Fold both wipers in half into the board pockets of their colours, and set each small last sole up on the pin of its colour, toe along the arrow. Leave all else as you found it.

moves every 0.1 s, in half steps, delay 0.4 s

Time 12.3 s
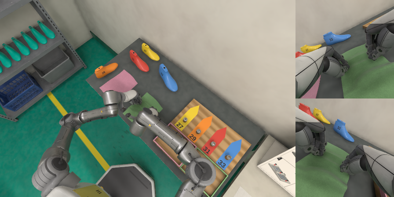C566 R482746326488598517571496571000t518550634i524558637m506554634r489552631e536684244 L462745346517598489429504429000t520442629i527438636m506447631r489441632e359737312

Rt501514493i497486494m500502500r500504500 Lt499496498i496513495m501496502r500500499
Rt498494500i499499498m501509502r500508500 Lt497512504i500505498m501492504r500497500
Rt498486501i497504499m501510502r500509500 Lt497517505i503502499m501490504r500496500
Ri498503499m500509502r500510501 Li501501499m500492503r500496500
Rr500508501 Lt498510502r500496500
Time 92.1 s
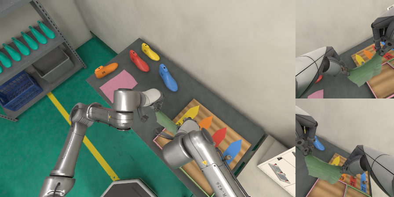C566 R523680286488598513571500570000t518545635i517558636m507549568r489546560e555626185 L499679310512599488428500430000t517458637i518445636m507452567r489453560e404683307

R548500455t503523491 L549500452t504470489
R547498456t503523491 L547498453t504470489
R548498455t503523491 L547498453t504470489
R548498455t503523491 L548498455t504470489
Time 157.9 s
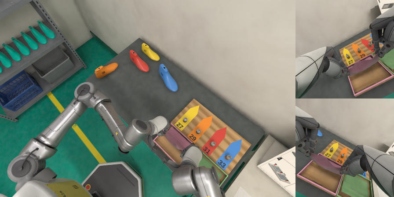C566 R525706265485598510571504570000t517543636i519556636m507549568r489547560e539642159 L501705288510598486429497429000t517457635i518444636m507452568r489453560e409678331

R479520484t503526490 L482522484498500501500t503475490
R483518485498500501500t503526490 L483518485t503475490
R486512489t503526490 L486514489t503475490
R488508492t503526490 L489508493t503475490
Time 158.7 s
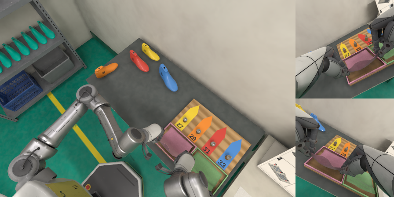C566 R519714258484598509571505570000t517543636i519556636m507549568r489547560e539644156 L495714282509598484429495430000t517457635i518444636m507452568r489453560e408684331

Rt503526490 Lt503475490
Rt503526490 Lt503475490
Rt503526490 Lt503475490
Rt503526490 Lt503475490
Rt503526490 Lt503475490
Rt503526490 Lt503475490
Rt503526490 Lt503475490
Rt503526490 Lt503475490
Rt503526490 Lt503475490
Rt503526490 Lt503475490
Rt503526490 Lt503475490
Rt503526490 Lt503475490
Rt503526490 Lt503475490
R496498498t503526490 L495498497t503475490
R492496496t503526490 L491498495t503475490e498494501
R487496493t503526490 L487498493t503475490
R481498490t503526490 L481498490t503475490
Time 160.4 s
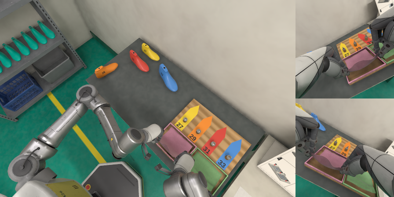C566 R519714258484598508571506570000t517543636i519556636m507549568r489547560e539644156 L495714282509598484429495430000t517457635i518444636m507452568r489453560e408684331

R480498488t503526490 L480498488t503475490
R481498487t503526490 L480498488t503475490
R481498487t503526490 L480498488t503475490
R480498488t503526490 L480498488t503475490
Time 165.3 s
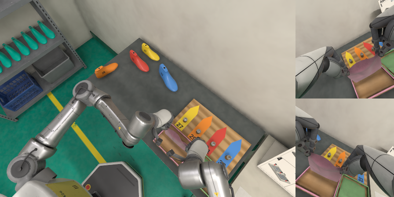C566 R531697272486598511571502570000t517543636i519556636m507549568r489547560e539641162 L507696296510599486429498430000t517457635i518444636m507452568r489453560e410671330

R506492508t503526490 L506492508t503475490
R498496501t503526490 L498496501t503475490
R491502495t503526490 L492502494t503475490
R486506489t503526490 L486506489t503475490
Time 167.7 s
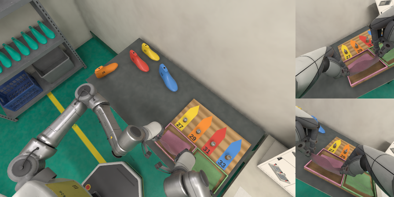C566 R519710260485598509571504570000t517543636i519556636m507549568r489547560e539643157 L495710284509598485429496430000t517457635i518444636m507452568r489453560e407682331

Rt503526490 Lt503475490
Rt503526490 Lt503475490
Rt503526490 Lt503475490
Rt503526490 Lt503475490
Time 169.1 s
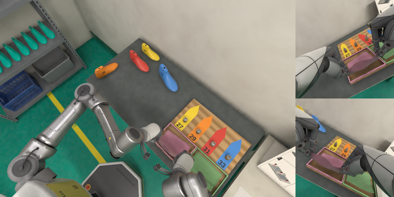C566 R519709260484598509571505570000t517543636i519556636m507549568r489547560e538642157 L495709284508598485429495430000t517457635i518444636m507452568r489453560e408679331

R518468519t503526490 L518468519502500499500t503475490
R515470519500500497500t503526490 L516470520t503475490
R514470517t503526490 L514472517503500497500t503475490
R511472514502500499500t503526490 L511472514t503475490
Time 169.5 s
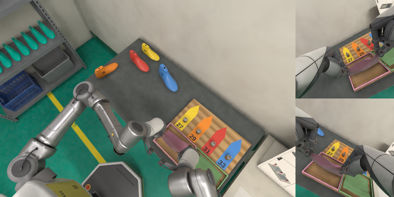C566 R524702264485598510571503570000t517543636i519556636m507549568r489547560e538641158 L500702288510598485429496430000t517457635i518444636m507452568r489453560e408675331

R510472512t503526490 L510472512t503475490
R510472512502500499500t503526490 L509472511t503475490
R510474512t503526490 L510474512500500497500t503475490
R510474512502500499500t503526490 L510474512t503475490
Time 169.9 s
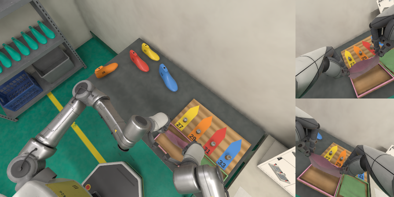C566 R527697268486599510571503570000t517543636i519556636m507549568r489547560e538640160 L503697292510599487429498430000t517457635i518444636m507452568r489453560e409672331

R510474512t503526490 L510474512t503475490
R509476511t503526490e497490513 L509476511502500499500t503475490
R509480511502500499500t503526490 L510480512t503475490
R510484512t503526490 L510484512t503475490
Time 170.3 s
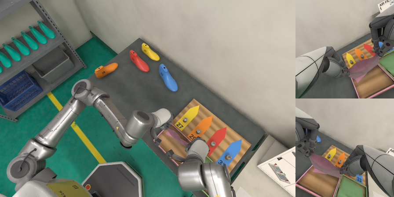C566 R530691271486598511571502570000t517543636i519556636m507549568r489547560e538639162 L506691295511599487429499430000t517457635i518444636m507452568r489453560e410669330

R510490512t503526490 L511488514t503475490
R511490514t503526490 L511490514t503475490
R510490515t503526490 L510490512t503475490
R507492512t503526490 L508492509t503475490
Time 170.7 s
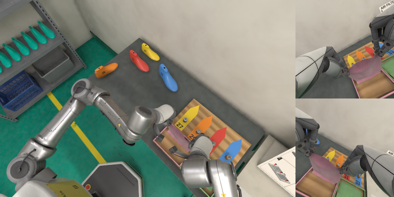C566 R533686274487598512571501570000t517543636i519556636m507549568r489547560e537637163 L509686298511599488429499430000t517457635i518444636m507452568r489453560e411666329

R504494507t503526490 L505494506t503475490
R503494503t503526490 L501496504t503475490
Rt503526490 Lt503475490
Rt503526490 Lt503475490
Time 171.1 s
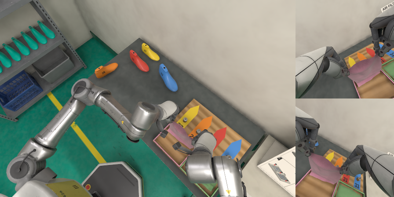C566 R536684277487598512571501570000t517543636i519556636m507549568r489547560e538637167 L513684301511599488429499430000t517457635i518444636m507452568r489453560e413664328

Rt503526490 Lt503475490
Rt503526490 Lt503475490
Rt503526490 Lt503475490
Rt503526490 Lt503475490
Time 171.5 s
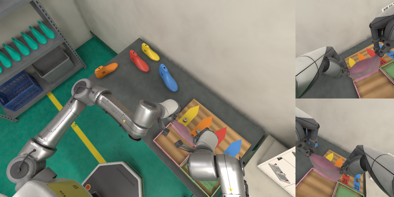C566 R537684278487598512571501570000t517543636i519556636m507549568r489547560e538637167 L513684302511599488429499430000t517457635i518444636m507452568r489453560e413664328

Rt503526490 Lt503475490
Rt503526490 Lt503475490
Rt503526490 Lt503475490
Rt503526490 Lt503475490
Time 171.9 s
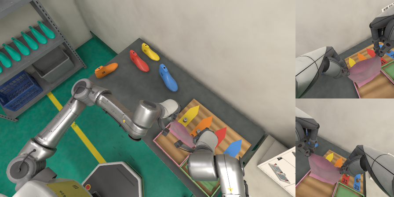C566 R537684278487598512571501570000t517543636i519556636m507549568r489547560e538637167 L513684302512599488429500430000t517457635i518444636m507452568r489453560e413664328

Rt503526490 Lt503475490
Rt503526490 Lt503475490
Rt503526490 Lt503475490
Rt503526490 Lt503475490
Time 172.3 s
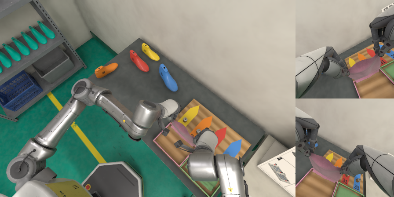C566 R537684278487598512571501570000t517543636i519556636m507549568r489547560e538637167 L513684302512599488429500430000t517457635i518444636m507452568r489453560e413664328

Rt503526490 Lt503475490
Rt503526490 Lt503475490
Rt503526490 Lt503475490
Rt503526490 Lt503475490
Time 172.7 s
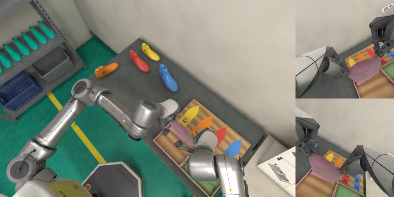C566 R537684278487598512571501570000t517543636i519556636m507549568r489547560e538637167 L513684302512599488429500430000t517457635i518444636m507452568r489453560e413664328

Rt503526490 Lt503475490
Rt503526490 Lt503475490
Rt503526490 Lt503475490
Rt503526490 Lt503475490
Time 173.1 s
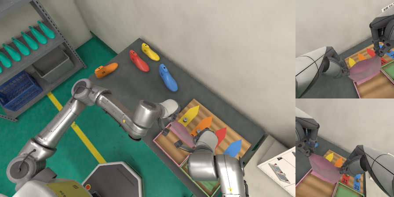C566 R537684278487598512571501570000t517543636i519556636m507549568r489547560e538637167 L513684302512599488429500430000t517457635i518444636m507452568r489453560e413664328

Rt503526490 Lt503475490
Rt503526490 Lt503475490
Rt503526490 Lt503475490
Rt503526490 Lt503475490
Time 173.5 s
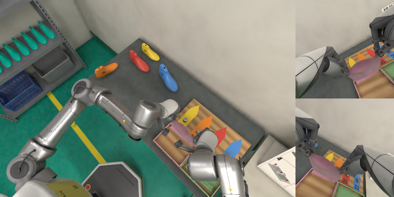C566 R537684278487598512571501570000t517543636i519556636m507549568r489547560e538637167 L513684302512599488429500430000t517457635i518444636m507452568r489453560e413664328

Rt503526490 Lt503475490
Rt503526490 Lt503475490
Rt503526490 Lt503475490
Rt503526490 Lt503475490
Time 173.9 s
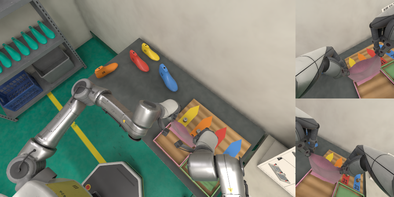C566 R537684278487598512571501570000t517543636i519556636m507549568r489547560e538637167 L513684302512599488429500430000t517457635i518444636m507452568r489453560e413664328

Rt503526490 Lt503475490
Rt503526490 Lt503475490
Rt503526490 Lt503475490
Rt503526490 Lt503475490
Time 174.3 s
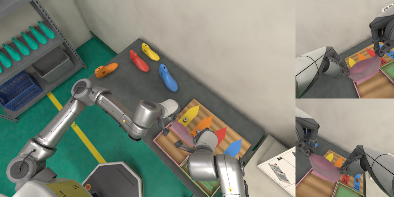C566 R537684278487598512571501570000t517543636i519556636m507549568r489547560e538637167 L513684302512599488429500430000t517457635i518444636m507452568r489453560e413664328

Rt503526490 Lt503475490
Rt503526490 Lt503475490
Rt503526490 Lt503475490
Rt503526490 Lt503475490
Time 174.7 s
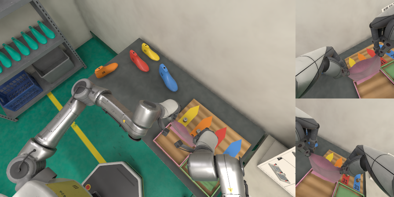C566 R537684278487598512571501570000t517543636i519556636m507549568r489547560e538637167 L513684302512599488429500430000t517457635i518444636m507452568r489453560e413664328

Rt503526490 Lt503475490
Rt503526490 Lt503475490
Rt503526490 Lt503475490
Rt503526490 Lt503475490
Rt503526490 Lt503475490
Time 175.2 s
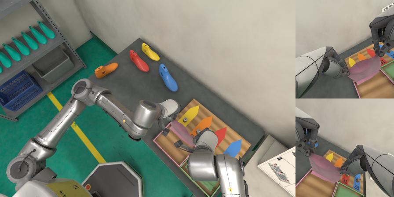C566 R537684278487598512571501570000t517543636i519556636m507549568r489547560e538637167 L513684302512599488429500430000t517457635i518444636m507452568r489453560e413664328

Rt503526490 Lt503475490
Rt503526490 Lt503475490
Rt503526490 Lt503475490
Rt503526490 Lt503475490
Rt503526490 Lt503475490
Rt503526490 Lt503475490
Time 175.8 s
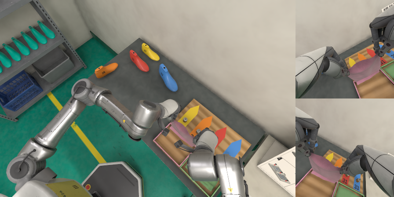C566 R537684278487598512571501570000t517543636i519556636m507549568r489547560e538637167 L513684302512599488429500430000t517457635i518444636m507452568r489453560e413664328

Rt503526490 Lt503475490
Rt503526490 Lt503475490
Rt503526490 Lt503475490
Rt503526490 Lt503475490
Rt503526490 Lt503475490
Rt503526490 Lt503475490
Rt503526490 Lt503475490
Rt503526490 Lt503475490
Rt503526490 Lt503475490
Rt503526490 Lt503475490
Rt503526490 Lt503475490
Rt503526490 Lt503475490
Rt503526490 Lt503475490
R493498498t503526490 L496498498t503475490
R489498493t503526490 L491498492t503475490
R486498489t503526490 L484498487t503475490
R480498482t503526490 L480496482t503475490
R477498478t503526490 L477496478t503475490e494494502
R475498479t503526490e497496490 L475498479t503475490
R475498479t503526490 L475498479t503475490
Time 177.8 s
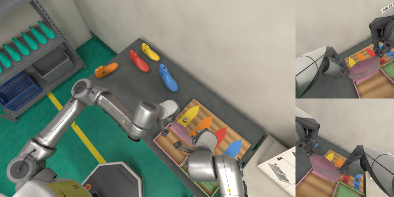C566 R536684277487598512571500570000t517543636i519556636m507549568r489547560e538637166 L512684300512599488429500430000t517457635i518444636m507452568r489453560e413664328

R475496479t503526490 L475498479t503475490
R475498479t503526490 L474500477t503475490
R475498479t503526490 L474498477t503475490
R474498477t503526490 L477498478t503475490
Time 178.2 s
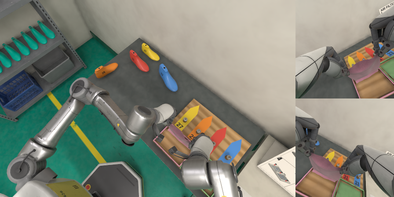C566 R531684272487598513571500570000t517543636i519556636m507549568r489547560e537636162 L507683296512599488429500430000t517457635i518444636m507452568r489453560e411663329

R474498477t503526490 L477498478t503475490
R477498478t503526490 L475498476t503475490
R477498478t503526490 L477498478t503475490
R476498481t503526490 L476498481t503475490
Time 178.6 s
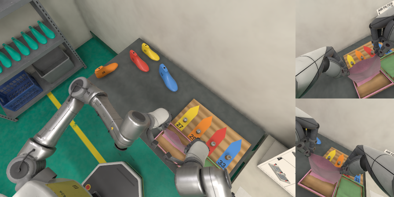C566 R527684268487598513571500570000t517543636i519556636m507549568r489547560e536636159 L503684291512599488429500430000t517457635i518444636m507452568r489453560e410663330

R480500485t503526490 L480500485t503475490
R486502489t503526490 L486504489t503475490
R492506494t503526490 L492508494t503475490
R495508497t503526490 L495508497t503475490
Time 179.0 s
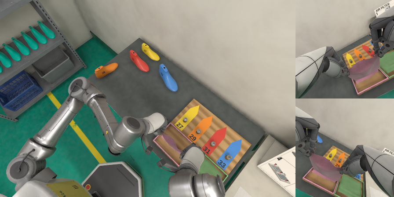C566 R522684263487598513571500570000t517543636i519556636m507549568r489547560e535635155 L499684287512599488429500430000t517457635i518444636m507452568r489453560e410663330

R496508498t503526490 L496508498t503475490
R496506498t503526490 L496506498t503475490
R497506500t503526490 L496504498t503475490
R497506500t503526490 L497506500t503475490
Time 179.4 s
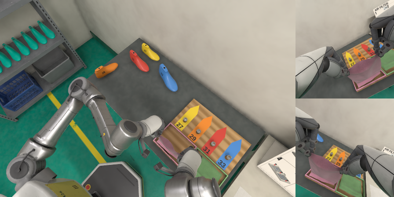C566 R520685261487598512571500570000t517543636i519556636m507549568r489547560e535636153 L496685284512599488429500430000t517457635i518444636m507452568r489453560e409664330

R500506503t503526490 L500506503t503475490
R502506506t503526490 L502506506t503475490
R505508509t503526490 L506508511t503475490
R509508511t503526490 L509510511t503475490
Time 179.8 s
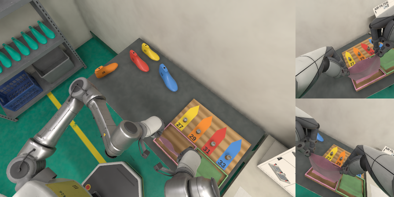C566 R520687261487598512571500570000t517543636i519556636m507549568r489547560e535636153 L496687284512599488429500430000t517457635i518444636m507452568r489453560e409665330

R510510512t503526490 L510510512t503475490
R511514514t503526490 L511512514t503475490
R514516517t503526490 L513516515t503475490
R515518516t503526490 L514520517t503475490
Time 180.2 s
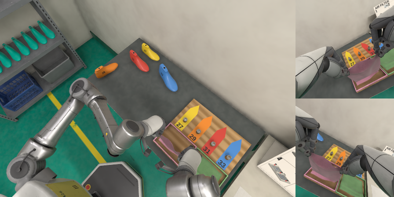C566 R522689262487598512571501570000t517543636i519556636m507549568r489547560e536637154 L498689286511599488429499430000t517457635i518444636m507452568r489453560e409666330

R515520516t503526490e505504519 L514522517t503475490
R514520517t503526490 L514520517t503475490
R514520517t503526490 L514520517t503475490
R514522517t503526490 L514520517t503475490
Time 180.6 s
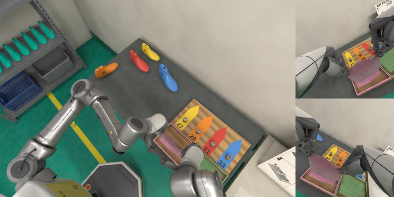C566 R525693266487598512571501571000t517543636i519556636m507549568r489547560e537638157 L501692289511599488429499430000t517457635i518444636m507452568r489453560e409669330

R515520516t503526490 L514520517t503475490
R514520517t503526490 L514520517t503475490
R514520517t503526490 L513520515t503475490
R513518515t503526490 L514520517t503475490
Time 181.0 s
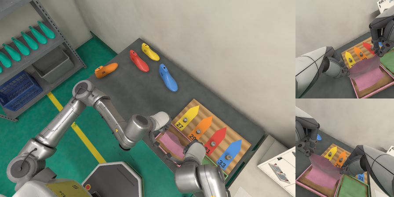C566 R529699270487598512571501570000t517543636i519556636m507549568r489547560e538640161 L505698293511599488429499430000t517457635i518444636m507452568r489453560e410673330

R515518516t503526490 L514520517t503475490
R514520517t503526490 L514520517t503475490
R514520517t503526490 L514520517t503475490
R514520517t503526490 L515520516t503475490
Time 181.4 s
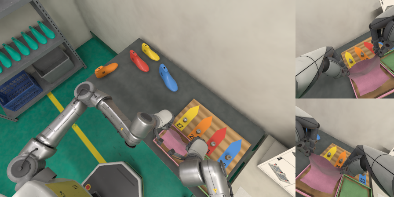C566 R533703274487598512571501570000t517543636i519556636m507549568r489547560e540643164 L509703297511599488429499430000t517457635i518444636m507452568r489453560e410676330

R514520517t503526490 L515520516t503475490
R514520517t503526490 L514518517t503475490
R515518516t503526490 L514518517t503475490
R513518515t503526490 L513518515t503475490
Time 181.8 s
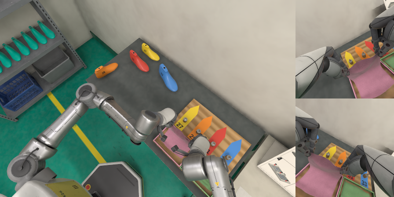C566 R537708278487598512571501570000t517543636i519556636m507549568r489547560e541645168 L513708301511599488429499430000t517457635i518444636m507452568r489453560e411679329

R509514511t503526490 L509514511t503475490
R505508506t503526490 L504508507t503475490
Rt503526490 L500502503t503475490
Rt503526490 Lt503475490
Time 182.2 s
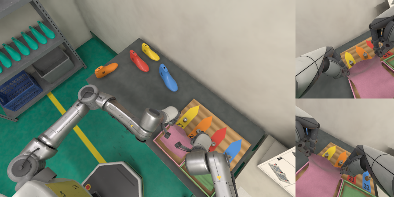C566 R541713281487598512571501570000t517543636i519556636m507549568r489547560e542648172 L517712305511599488429499430000t517457635i518444636m507452568r489453560e412681329

R497498500t503526490 Lt503475490
Rt503526490 Lt503475490
Rt503526490 Lt503475490
Rt503526490 Lt503475490
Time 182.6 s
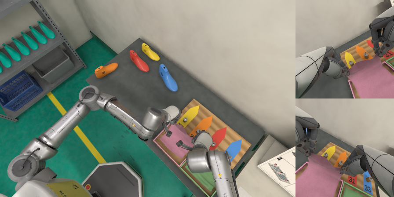C566 R542714282487598512571501570000t517543636i519556636m507549568r489547560e542649173 L518714306511599488429499430000t517457635i518444636m507452568r489453560e412682328

Rt503526490 Lt503475490
Rt503526490 Lt503475490
Rt503526490 Lt503475490
Rt503526490 Lt503475490
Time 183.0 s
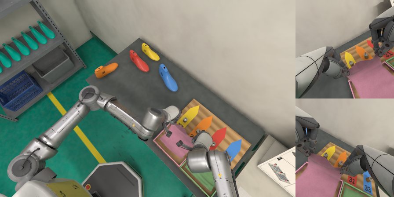C566 R542715282487598512571501570000t517543636i519556636m507549568r489547560e542649173 L518714306512599488429500430000t517457635i518444636m507452568r489453560e412682328

R496496498t503526490 Lt503475490
R493490495t503526490 L493492495t503475490e498492501
R488484492t503526490 L488486492t503475490
R483478485t503526490 L483478485t503475490
R479472481t503526490 L479474481t503475490
R479470481t503526490 L479472481t503475490
R478472482t503526490 L479472481t503475490
R479474481t503526490e492482491 L479472481t503475490
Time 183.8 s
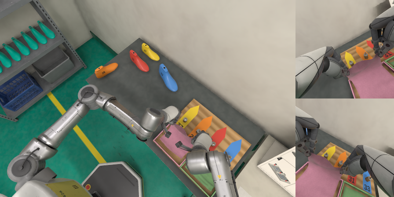C566 R541713281487598512571500570000t517543636i519556636m507549568r489547560e542648172 L517712305512599488429500430000t517457635i518444636m507452568r489453560e412680329

R478474482t503526490e492482491 L479472481t503475490
R478472482t503526490e495490491 L478472482t503475490
R478472482t503526490 L478474482t503475490
R480478482t503526490 L480478482t503475490
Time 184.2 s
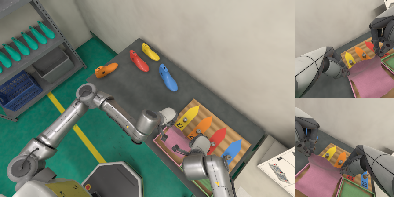C566 R536706276487598512571500570000t517543636i519556636m507549568r489547560e540644167 L512706300512599488429500430000t517457635i518444636m507452568r489453560e411677330

R482484484499502498500t503526490 L483484485t503475490
R483488485t503526490 L484490487500502500500t503475490
R483494485498502501500t503526490 L484494487t503475490
R483496485t503526490 L484494487500502500500t503475490
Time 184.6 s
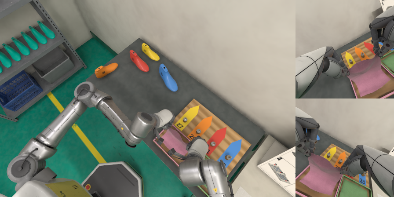C566 R532701273487598513571500570000t517543636i519556636m507549568r489547560e539642164 L508701296512599488429500430000t517457635i518444636m507452568r489453560e410675330

R484496487500502500500t503526490 L486494489500502500500t503475490
R484494487t503526490 L487496490500502500500t503475490
R484494487500502500500t503526490 L487496490500502500500t503475490
R487494490t503526490 L488496492t503475490
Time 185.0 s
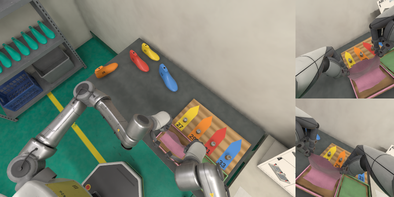C566 R529700269488598512572501569000t517543636i519556636m507549568r489547560e538640161 L505699293512599488428500431000t517457635i518444636m507452568r489453560e409674331

R489496493t503526490 L491496495498502501500t503475490
Rt503526490 L495498497t503475490
Rt503526490 Lt503475490
Rt503526490 Lt503475490
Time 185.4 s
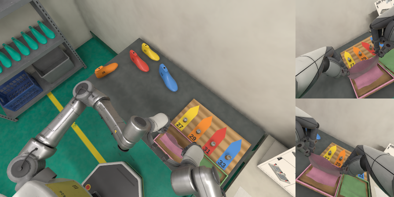C566 R526699267488598513573500568000t517543636i519556636m507549568r489547560e538640159 L503698291512599488427500431000t517457635i518444636m507452568r489453560e409674331

Rt503526490 Lt503475490
Rt503526490 Lt503475490
Rt503526490 Lt503475490
Rt503526490 Lt503475490
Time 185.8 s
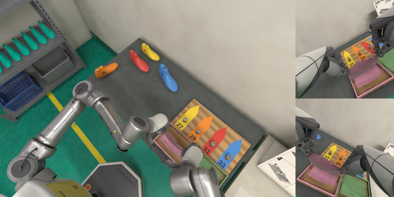C566 R526699266488598513573500568000t517543636i519556636m507549568r489547560e538640159 L503698291511599487427499432000t517457635i518444636m507452568r489453560e409674331

Rt503526490 Lt503475490
Rt503526490 Lt503475490
Rt503526490 Lt503475490
Rt503526490 Lt503475490
Rt503526490 Lt503475490
R495492497t503526490 L495492497t503475490
R491488495t503526490 L491486495t503475490e498488501
R488480492t503526490 L488480492t503475490
R488474489t503526490 L487476490t503475490
R488474489t503526490 L487474490t503475490
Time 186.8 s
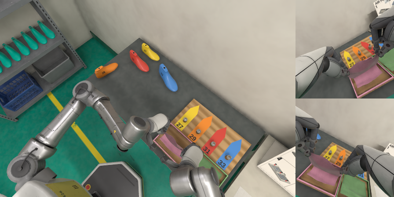C566 R526699266488598513573501568000t517543636i519556636m507549568r489547560e538640159 L503698291511599487427499432000t517457635i518444636m507452568r489453560e409674331

R487474490t503526490 L486474489500498500500t503475490
R485476491t503526490 L487476490t503475490
R487478493t503526490 L488478492t503475490
R489482493t503526490 L488482492t503475490
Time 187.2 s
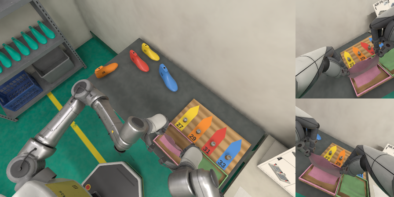C566 R524695264488598513573500568000t517543636i519556636m507549568r489547560e537638156 L501694289511598487427499432000t517457635i518444636m507452568r489453560e408670331

R491486492t503526490 L490486490t503475490
R490488490t503526490 L491488492t503475490
R489488493t503526490 L491488492t503475490
R491488495t503526490 L489488493t503475490
